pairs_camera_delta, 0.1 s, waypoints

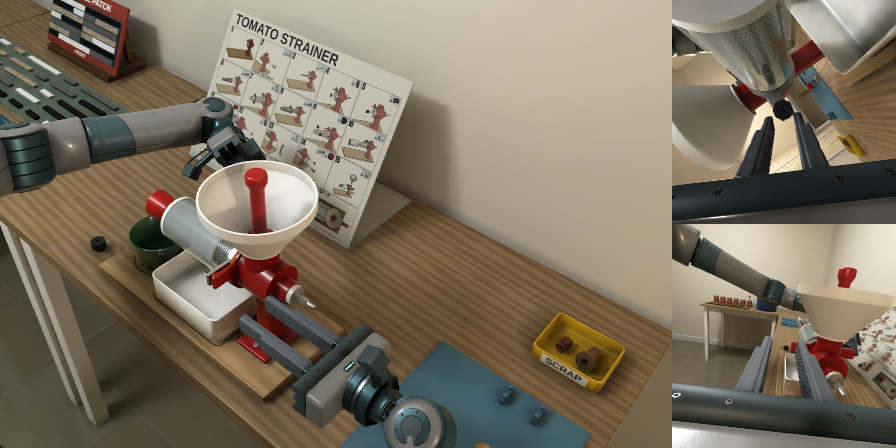R -99 122 887, -76 -43 49, 66 -48 59, 35. L -104 -10 1095, 48 70 -53, 29 45 85, 29. Base. Camera 888, 2 -76 -65

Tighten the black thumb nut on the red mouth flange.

R: position x=+0 y=+0 z=-1 rotation rx=+0.1 ry=+0.0 rz=-0.1 | L: position x=-10 y=+23 z=+3 rotation rx=+2.2 ry=+1.2 rz=-1.5 | base forward=+0 left=+0 turn_left=+0.0
